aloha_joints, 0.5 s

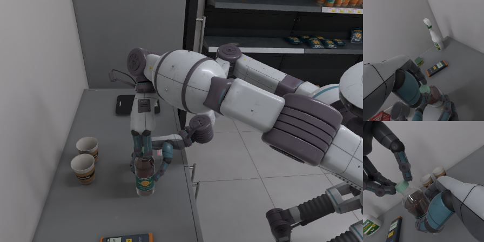R joints -43 128 71 121 16 -47 163, 816 -56 972, 46 78 -43, 86 -50 1, 60, tips 22 19 153, 30 98 154, 6 99 154. L joints 157 -3 -118 59 108 -115 137, 824 -51 1087, -3 3 -100, 0 -100 -3, 25, tips 21 -34 153, 30 -79 154, 5 -79 155. Torso joints 285. Camera 815 488 1618, -15 -77 -62, -99 13 7
[2.745, -0.051, -2.063, 1.027, 1.885, -2.010, 2.390, 0.21, 0.021, -0.034, 0.153, 0.030, -0.079, 0.154, 0.005, -0.079, 0.155, -0.750, 2.239, 1.235, 2.116, 0.276, -0.820, 2.843, 0.50, 0.022, 0.019, 0.153, 0.030, 0.098, 0.154, 0.006, 0.099, 0.154, 0.285]

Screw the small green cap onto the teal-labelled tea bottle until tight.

[2.759, 0.041, -1.996, 1.229, 1.713, -1.872, 2.180, 0.08, 0.022, -0.045, 0.151, 0.029, -0.074, 0.153, 0.006, -0.073, 0.153, -0.754, 2.240, 1.235, 2.116, 0.271, -0.820, 2.845, 0.38, 0.022, 0.033, 0.151, 0.030, 0.090, 0.153, 0.006, 0.093, 0.153, 0.286]
